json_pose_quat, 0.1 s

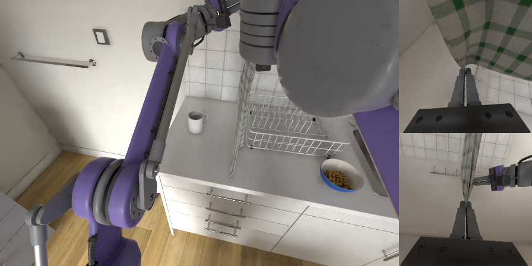R 515 -7 651, 100 0 0, 0 100 -2, 3. L 700 15 617, 62 -73 28, 0 -36 -93, 3. Camera 37 18 707, 71 16 -69, 22 -98 0
{"right": {"position": [0.515, -0.007, 0.651], "rotation": [0.707, -0.007, 0.707, -0.008], "gripper": 0.003}, "left": {"position": [0.700, 0.015, 0.617], "rotation": [0.185, -0.270, 0.535, -0.779], "gripper": 0.003}}

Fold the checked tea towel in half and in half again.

{"right": {"position": [0.514, -0.012, 0.650], "rotation": [0.707, -0.005, 0.707, -0.008], "gripper": 0.000}, "left": {"position": [0.700, 0.011, 0.616], "gripper": 0.005}}
